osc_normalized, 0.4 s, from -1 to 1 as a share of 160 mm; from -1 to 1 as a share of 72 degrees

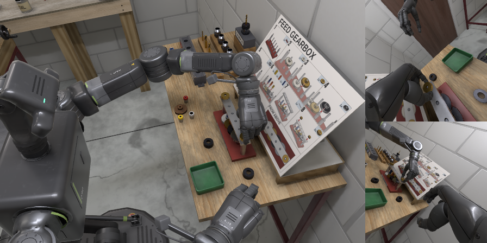R 518 -190 166, 37 34 -86, 64 58 50, 51, tips 15 14 124, 23 79 126, 6 79 125, -10 40 66, -21 39 59. L 601 53 108, 0 0 -100, 8 100 0, 13, tips 15 -27 124, 15 -66 126, 7 -45 65, -10 -42 58, -21 -41 52. Base. Camera 404 -448 782, 2 67 -74, 98 -14 -10

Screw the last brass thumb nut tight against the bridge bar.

[0.000, 0.000, 0.000, 0.000, 0.000, 0.000, -0.05, 0.000, 0.000, 0.000, 0.000, 0.000, 0.000, 0.000, 0.000, 0.000, 0.000, 0.000, 0.000, 0.000, 0.000, 0.000, 0.004, 0.009, -0.001, 0.000, 0.001, 0.032, 0.61, 0.001, 0.050, 0.007, -0.004, -0.056, 0.008, 0.000, 0.000, 0.000, 0.000, 0.000, 0.000, -0.009, 0.000, 0.000, 0.000, 0.000, 0.000]
